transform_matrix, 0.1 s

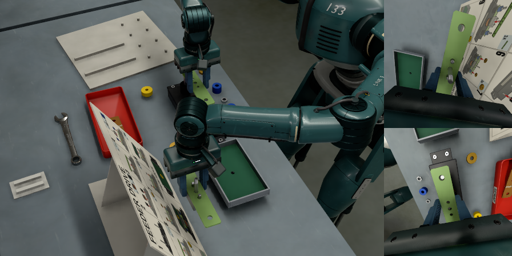R 398 -115 126, -1 0 -100, 100 -8 -1, 35. L 579 222 157, 0 -1 -100, 100 -8 0, 36. Base. Camera 933 973 1128, -31 -65 -69, -90 44 -2
right matrix: 0.075 0.997 -0.009 0.398 0.997 -0.075 -0.001 -0.115 -0.002 -0.009 -1.000 0.126; gripper: 0.035
left matrix: 0.076 0.997 -0.001 0.579 0.997 -0.076 -0.011 0.222 -0.011 -0.001 -1.000 0.157; gripper: 0.036
base: 0.000 0.000 0.000

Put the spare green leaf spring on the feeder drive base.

right matrix: 0.075 0.997 -0.008 0.398 0.997 -0.075 -0.001 -0.115 -0.002 -0.008 -1.000 0.122; gripper: 0.000
left matrix: 0.076 0.997 -0.001 0.578 0.997 -0.076 -0.009 0.222 -0.009 0.000 -1.000 0.159; gripper: 0.026
